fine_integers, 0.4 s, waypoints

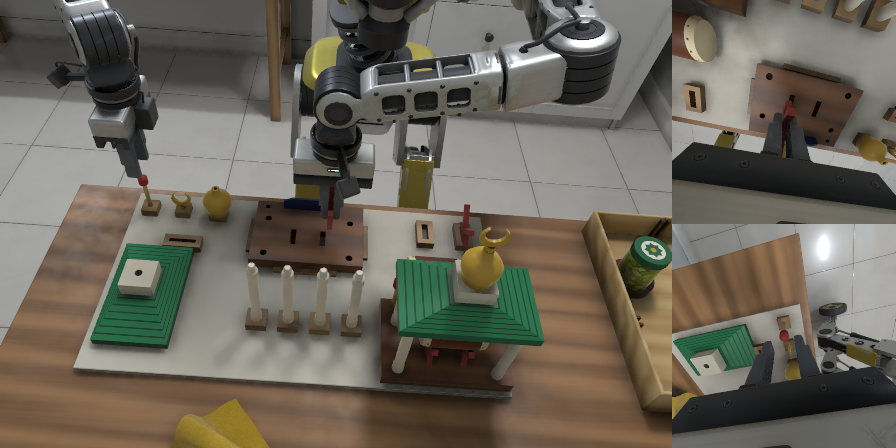R 329 -376 123, 0 0 -100, -100 0 0, 29. L 372 -73 92, 0 0 -100, 0 -100 0, 7. Base. Camera 925 -79 701, -65 2 -76, -4 100 6
32859,-37615,12341,22193,-22187,15,2946,37247,-7269,9239,-31376,-71,20,728,0,0,0

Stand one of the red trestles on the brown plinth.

32861,-37619,12341,22200,-22195,7,2946,37941,-12523,7935,-31431,56,-69,40,-24,1,0
